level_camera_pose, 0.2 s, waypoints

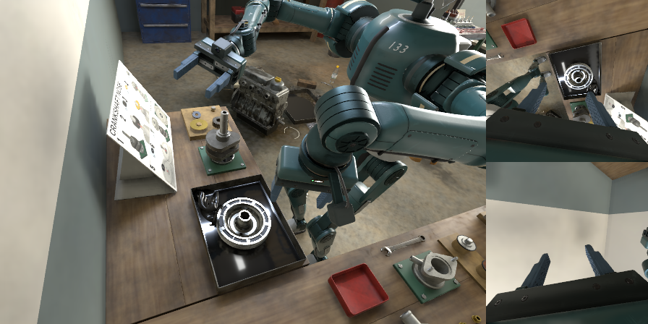R -72 266 493, -47 13 -87, 87 21 -44, 68. L 139 366 289, 2 98 21, -100 0 10, 76. Base. Camera 699, 7 70 71, 99 -11 0
R482567373453513413587521456068 L535591322502598521400500510076 B500500500

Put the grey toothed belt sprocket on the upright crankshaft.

R472574398435544438553467422068 L535592322
